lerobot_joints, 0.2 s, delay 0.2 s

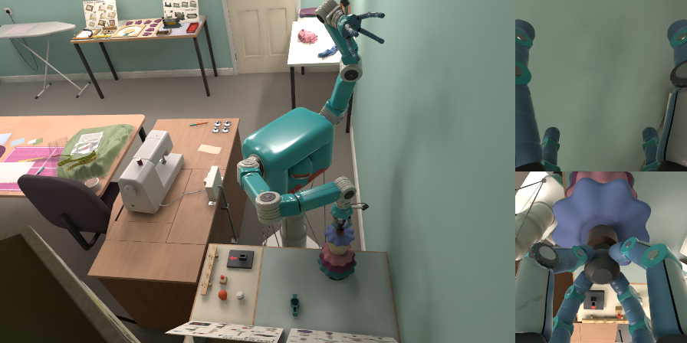R joints 102 47 -81 98 107 -87 161, 441 -118 1129, 0 0 -100, 1 -100 0, 23, tips 0 -17 122, 19 0 122, 0 19 122, -18 0 122. L joints 157 35 -38 44 -127 103 -32, 309 107 1800, 98 -14 -13, -6 -89 46, 126, tips 0 73 123, 73 0 123, 0 -73 123, -73 0 123. Torso joints 516. Base. Camera 980 -838 2326, -60 39 -70, 63 77 -11
{"right_j1.pos": 101.5, "right_j2.pos": 46.9, "right_j3.pos": -81.1, "right_j4.pos": 98.4, "right_j5.pos": 107.3, "right_j6.pos": -86.6, "right_j7.pos": 160.8, "right_grip.pos": 18, "right_thumb_x.pos": 0.0, "right_thumb_y.pos": -17.4, "right_thumb_z.pos": 122.2, "right_index_x.pos": 18.6, "right_index_y.pos": 0.0, "right_index_z.pos": 122.2, "right_middle_x.pos": 0.0, "right_middle_y.pos": 18.7, "right_middle_z.pos": 122.4, "right_ring_x.pos": -17.5, "right_ring_y.pos": 0.0, "right_ring_z.pos": 121.8, "left_j1.pos": 156.9, "left_j2.pos": 34.5, "left_j3.pos": -38.1, "left_j4.pos": 44.5, "left_j5.pos": -127.1, "left_j6.pos": 103.2, "left_j7.pos": -31.8, "left_grip.pos": 100, "left_thumb_x.pos": 0.0, "left_thumb_y.pos": 72.7, "left_thumb_z.pos": 123.1, "left_index_x.pos": 72.8, "left_index_y.pos": 0.0, "left_index_z.pos": 123.1, "left_middle_x.pos": 0.0, "left_middle_y.pos": -72.8, "left_middle_z.pos": 123.1, "left_ring_x.pos": -72.8, "left_ring_y.pos": 0.0, "left_ring_z.pos": 123.1, "t1.pos": 516.3, "forward.pos": 0.0, "left.pos": 0.0, "turn_left.pos": 0.0}

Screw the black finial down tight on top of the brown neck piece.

{"right_j1.pos": 102.1, "right_j2.pos": 47.1, "right_j3.pos": -81.7, "right_j4.pos": 98.6, "right_j5.pos": 107.8, "right_j6.pos": -86.2, "right_j7.pos": 171.3, "right_grip.pos": 9, "right_thumb_x.pos": 0.0, "right_thumb_y.pos": -17.4, "right_thumb_z.pos": 121.2, "right_index_x.pos": 17.6, "right_index_y.pos": 0.0, "right_index_z.pos": 122.2, "right_middle_x.pos": 0.0, "right_middle_y.pos": 17.6, "right_middle_z.pos": 122.4, "right_ring_x.pos": -16.6, "right_ring_y.pos": 0.0, "right_ring_z.pos": 121.8, "left_j1.pos": 157.0, "left_j2.pos": 34.5, "left_j3.pos": -38.1, "left_j4.pos": 44.4, "left_j5.pos": -127.1, "left_j6.pos": 103.2, "left_j7.pos": -31.8, "left_grip.pos": 100, "left_thumb_x.pos": 0.0, "left_thumb_y.pos": 72.7, "left_thumb_z.pos": 123.1, "left_index_x.pos": 72.8, "left_index_y.pos": 0.0, "left_index_z.pos": 123.1, "left_middle_x.pos": 0.0, "left_middle_y.pos": -72.8, "left_middle_z.pos": 123.1, "left_ring_x.pos": -72.8, "left_ring_y.pos": 0.0, "left_ring_z.pos": 123.1, "t1.pos": 516.2, "forward.pos": 0.0, "left.pos": 0.0, "turn_left.pos": 0.0}
